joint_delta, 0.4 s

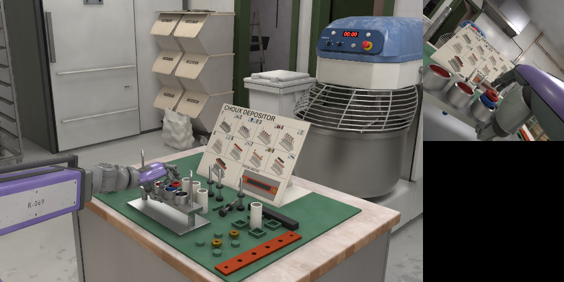R joints -26 78 22 -82 -29 89, 703 218 1018, 62 -4 -78, 78 -5 62, 71, tips 15 5 122, 24 91 122, 7 91 123, -9 31 78, -18 32 70. Torso joints 712. Base. Camera -36 -784 1550, 65 70 -30, 74 -68 0

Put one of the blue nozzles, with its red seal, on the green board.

R526587534939401077492t500503500i500495501m500496500r500500499l500500501 B500500500
